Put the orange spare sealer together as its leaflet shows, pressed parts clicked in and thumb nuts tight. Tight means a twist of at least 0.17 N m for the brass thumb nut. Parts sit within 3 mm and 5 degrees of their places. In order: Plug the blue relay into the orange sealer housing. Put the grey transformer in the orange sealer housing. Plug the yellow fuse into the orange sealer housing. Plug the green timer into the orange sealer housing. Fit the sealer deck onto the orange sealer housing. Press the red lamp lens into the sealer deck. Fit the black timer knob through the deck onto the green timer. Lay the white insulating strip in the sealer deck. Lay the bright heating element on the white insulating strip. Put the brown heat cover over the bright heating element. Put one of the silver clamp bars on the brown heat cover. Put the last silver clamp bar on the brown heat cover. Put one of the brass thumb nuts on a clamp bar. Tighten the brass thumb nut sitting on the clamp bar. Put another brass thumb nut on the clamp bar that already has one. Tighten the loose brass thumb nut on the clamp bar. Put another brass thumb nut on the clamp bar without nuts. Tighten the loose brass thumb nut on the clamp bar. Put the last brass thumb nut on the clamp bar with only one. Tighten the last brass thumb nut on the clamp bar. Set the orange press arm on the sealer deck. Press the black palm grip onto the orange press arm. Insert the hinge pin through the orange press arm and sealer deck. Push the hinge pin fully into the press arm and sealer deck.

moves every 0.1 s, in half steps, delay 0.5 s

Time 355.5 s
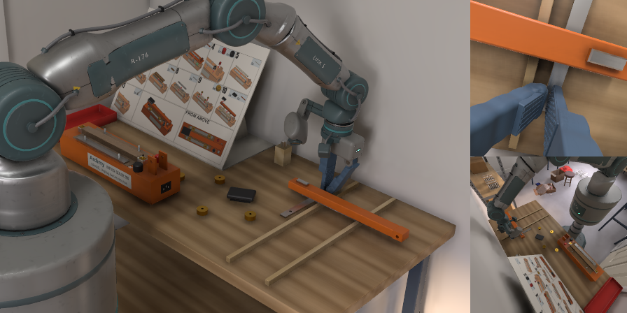C528 R557718630496600504429494571004e496599581

R474442475501500501500
R452458457503500503500
R437478441503500506500
R432492434504500507500
R436508437505500506500
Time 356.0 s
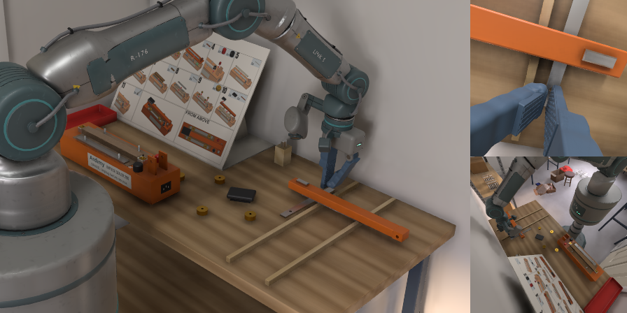C528 R557711629496600504429494570004e494592580

R444520445504500505500
R464534468
R486546486
R496542498
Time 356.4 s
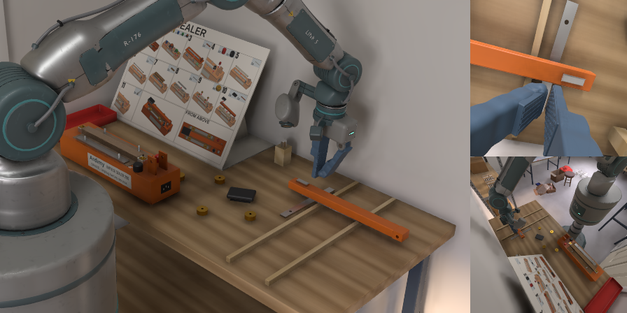C528 R547704620494600506429491570004e490577574

R498528501
R497510500
hold
hold
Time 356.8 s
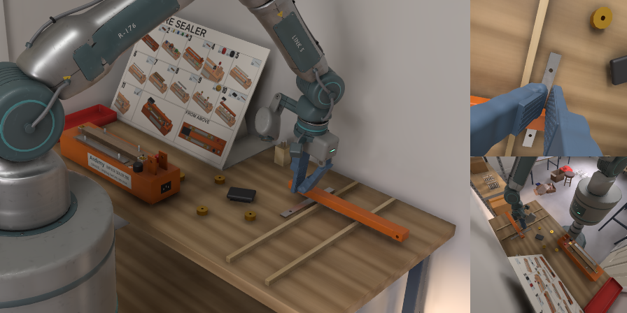C528 R538710611492599509430488570004e491575572

hold
hold
hold
R498498501
